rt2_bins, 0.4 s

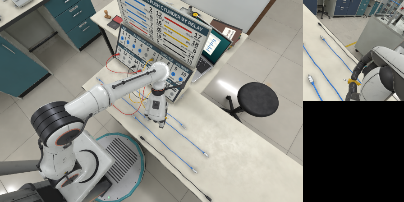R 549 -183 115, 9 -16 -98, -91 -40 -1, 0, tips 25 52 154, 28 79 157, 9 64 89, -15 61 80, -32 60 72. Base. Camera 382 -278 892, 24 26 -93, 64 -76 -5

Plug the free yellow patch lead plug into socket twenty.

0 142 137 137 143 129 170 255 127 124 130 126 133 130 128 129 127 128 129 127 128 128 127 128 128 128
